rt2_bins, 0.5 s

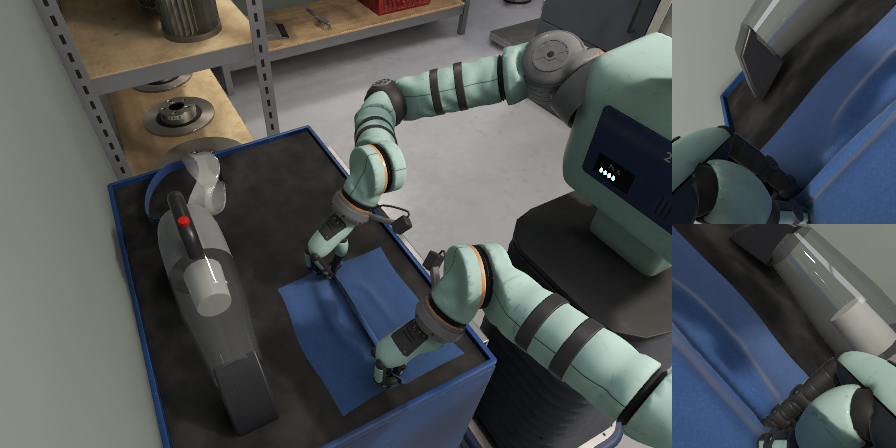R 538 -165 13, -1 0 -100, 100 3 -1, 0, tips 12 30 105, 18 40 105, 3 41 105. L 534 38 13, -1 0 -100, -100 -2 1, 0, tips 12 -33 106, 18 -44 106, 3 -43 105. Camera 724 286 632, -29 -64 -72, -90 44 -3

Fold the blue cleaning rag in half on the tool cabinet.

0 128 128 144 128 128 128 255 128 128 128 128 128 128 128 128 128 129 128 143 128 128 128 255 128 128 128 128 128 128 128 128 128
